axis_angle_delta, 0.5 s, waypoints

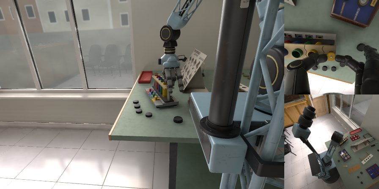R 486 301 142, 0 0 -100, -95 -31 0, 20, tips 0 -24 158, 30 104 172, 0 20 160, -30 103 172. Base. Camera -404 337 441, 92 13 -38, 12 -99 -5

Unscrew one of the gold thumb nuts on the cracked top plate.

position: -0.1 0.0 -0.1; rotation: 0.00 0.00 1.00 14.3; gripper: 0.6; thumb: 0.0 1.3 -0.7; index: 0.0 -0.7 0.3; middle: 0.0 -1.9 -1.0; ring: 0.0 -0.6 0.3
base: 0.0 0.0 0.0
